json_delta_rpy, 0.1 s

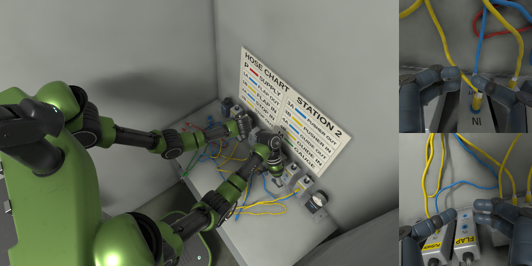R 632 -133 153, 0 0 -100, 17 99 0, 23, tips 0 -21 130, 12 19 130, -12 19 131. L 673 172 73, 14 1 -99, 0 100 1, 15, tips 0 16 130, 12 -16 131, -12 -15 131. Base. Camera 212 -380 1277, 22 48 -85, 83 -54 -10

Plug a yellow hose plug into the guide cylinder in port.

{"left": {"position": {"x": 1.2, "y": -0.1, "z": 0.5}, "grip": 0.13}}
